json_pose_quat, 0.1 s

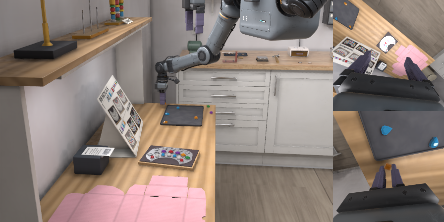R 248 -719 41, 0 0 -100, 43 90 0, 19. L 315 -57 539, 0 0 -100, 0 100 0, 94. Base. Camera 856 1317 709, -28 -90 -32, -95 30 -1
{"right": {"position": [0.248, -0.719, 0.041], "rotation": [0.002, 0.222, 0.975, 0.000], "gripper": 0.019}, "left": {"position": [0.315, -0.057, 0.539], "rotation": [0.000, 0.000, -1.000, 0.000], "gripper": 0.094}, "base": [0.000, 0.000, 0.000]}

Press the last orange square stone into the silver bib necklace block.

{"right": {"position": [0.264, -0.671, 0.054], "rotation": [0.002, 0.235, 0.972, 0.000], "gripper": 0.000}, "left": {"position": [0.316, -0.057, 0.539]}}
